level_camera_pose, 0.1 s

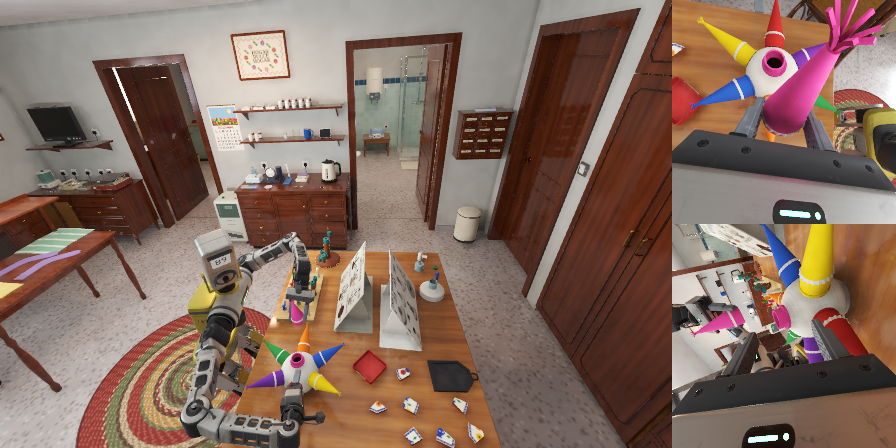R -190 985 564, -2 39 92, 3 92 -39, 74. L -215 919 802, -15 81 -57, -97 -1 25, 52. Base. Camera 1176, -3 51 86, 100 6 0
R453746391498539592503592461074 L446730450485581443403499525052 B500500500

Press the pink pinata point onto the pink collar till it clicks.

R444740392494537593504593463074 L446734438483576438404500526042
